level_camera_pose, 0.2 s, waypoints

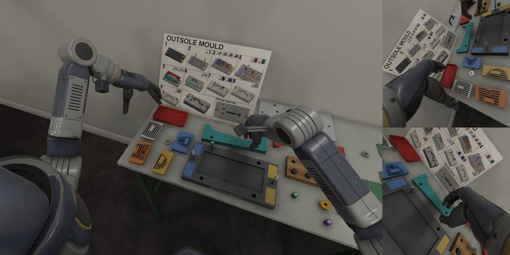R 191 497 356, 0 100 0, -5 0 100, 26, tips 15 27 125, 24 67 125, 6 67 125, -10 40 66, -22 39 60. L -165 444 464, 0 100 0, -90 0 -43, 96, tips 15 12 123, 21 -106 124, 4 -106 125, -13 -107 122, -28 -104 102. Base. Camera 607, 0 77 64, 100 0 0
R548624339500600500495500600026t500500500i500500500m500500500r500500500l500500500 L459611366500600500410500457096t500500500i500500500m500500500r500500500l500500500 B500500500

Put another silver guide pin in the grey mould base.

R560624337500600500495500600025
